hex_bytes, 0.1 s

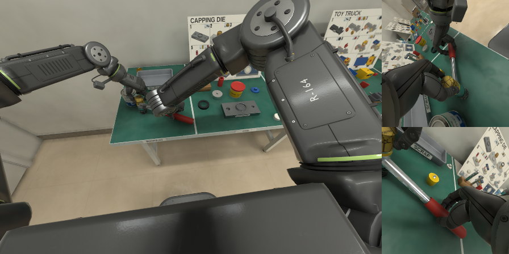R -74 455 366, 0 100 0, 27 0 96, 20, tips 12 21 104, 20 53 106, 5 53 104, -9 36 47, -18 35 43. L -218 397 403, -13 99 4, -98 -12 -13, 15, tips 25 -20 104, 12 -57 104, 5 -38 53, -9 -36 47, -18 -35 43. Base. Camera 491, 0 84 55, 100 0 0

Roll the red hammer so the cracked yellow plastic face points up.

800800800800800800F098008008008008008008008008008008008008008008008008008008067FF7D8FE3800800800800800800800800800800800800800800800800800800
